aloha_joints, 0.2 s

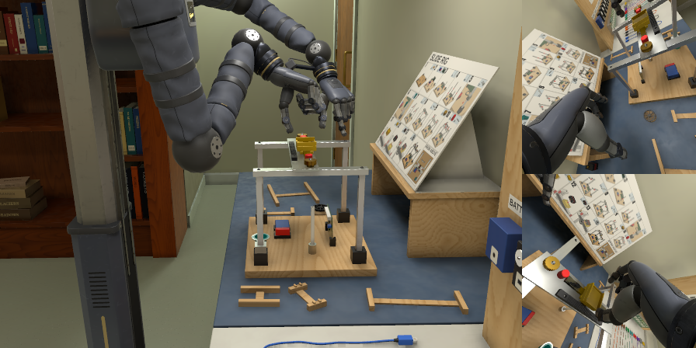R joints 11 -5 -62 119 -46 -115 32, 366 -1 1119, 11 -37 -92, 99 -1 12, 37, tips 15 10 124, 15 82 125, 6 43 74, -10 40 66, -22 39 60. L joints 79 65 -111 102 109 -30 -48, 468 258 1052, 0 -1 -100, -42 91 0, 69, tips 15 11 123, 16 -101 125, 6 -44 77, -10 -40 66, -21 -40 59. Torso joints 939. Base. Camera 251 -1112 1362, 1 95 -30, 100 -2 -2
[1.380, 1.141, -1.943, 1.772, 1.908, -0.521, -0.838, 0.72, 0.015, 0.011, 0.123, 0.016, -0.101, 0.125, 0.006, -0.044, 0.077, -0.010, -0.040, 0.066, -0.021, -0.040, 0.059, 0.192, -0.083, -1.089, 2.069, -0.803, -2.010, 0.553, 0.39, 0.015, 0.010, 0.124, 0.015, 0.082, 0.125, 0.006, 0.043, 0.074, -0.010, 0.040, 0.066, -0.022, 0.039, 0.060, 0.939, 0.000, 0.000, 0.000]

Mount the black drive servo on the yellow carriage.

[1.380, 1.141, -1.943, 1.772, 1.908, -0.521, -0.838, 0.73, 0.015, 0.012, 0.123, 0.016, -0.105, 0.124, 0.006, -0.043, 0.074, -0.010, -0.040, 0.066, -0.021, -0.039, 0.059, 0.192, -0.083, -1.089, 2.068, -0.803, -2.011, 0.553, 0.39, 0.015, 0.010, 0.124, 0.015, 0.083, 0.125, 0.006, 0.043, 0.074, -0.010, 0.040, 0.066, -0.021, 0.039, 0.060, 0.939, 0.000, 0.000, 0.000]
